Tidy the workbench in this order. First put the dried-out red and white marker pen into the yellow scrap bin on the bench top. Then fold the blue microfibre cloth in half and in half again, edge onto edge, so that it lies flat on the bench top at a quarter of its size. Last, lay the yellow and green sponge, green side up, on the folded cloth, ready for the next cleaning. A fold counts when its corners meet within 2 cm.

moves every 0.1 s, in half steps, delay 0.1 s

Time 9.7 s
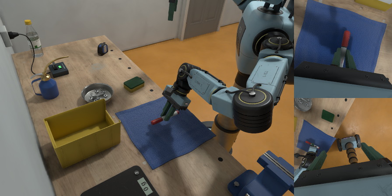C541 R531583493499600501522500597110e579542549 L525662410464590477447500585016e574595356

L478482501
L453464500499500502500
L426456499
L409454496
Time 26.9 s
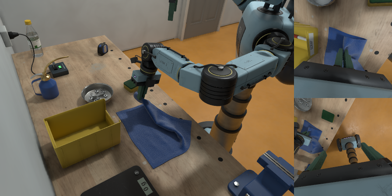C541 R531583493499600501522500597110e579543549 L497654427482598489583522551005e554590375

L473536483
L480534487
L481538489
L483540490
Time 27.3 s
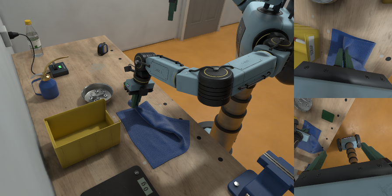C541 R531583493499600501522500597110e579543549 L492662424481598488583522551005e552592377

L483538490
L485536491
L486532492
L491520495
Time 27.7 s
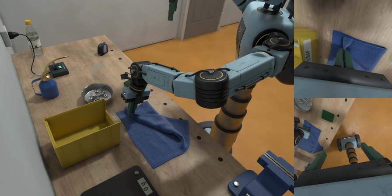C541 R531583493499600501522500597110e579543549 L489669421481598488583522551005e552596379

hold
hold
hold
L495498497500500500509
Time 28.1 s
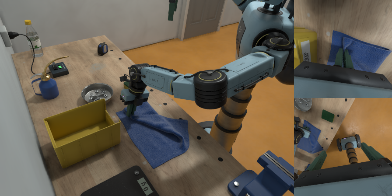C541 R531583493499600501522500597110e579543549 L489670421481597488583522550005e551596379

L490498494500500500521
L488496493
L490496494500500500517
L490496494
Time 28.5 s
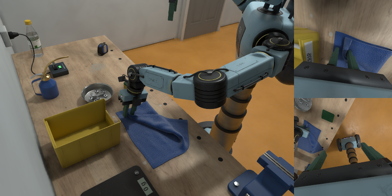C541 R531583493499600501522500597110e579543549 L486670420481597488583522551038e551596379

L490494494
L493472496
L502446497500502500504
L526436495501508498500
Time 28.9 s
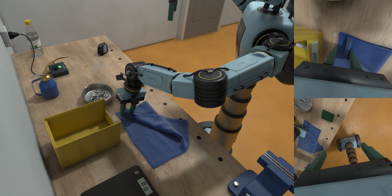C541 R531583493499600501522500597110e579543549 L485664419481598489584522550042e552594378

L553444490500516496500
L580468483501526494500e547480442
L602492483502534492500e560488433
L612502482502536492500e566496435
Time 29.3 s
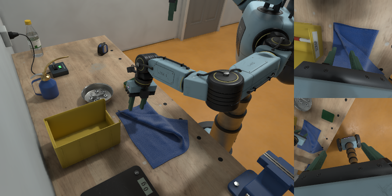C541 R531583493499600500522500597110e579542549 L501656416483598493592518535042e561589367

L613506480502536489500e569502441
L611504479502536489500
L611506479502536489500
L613508480501536491500
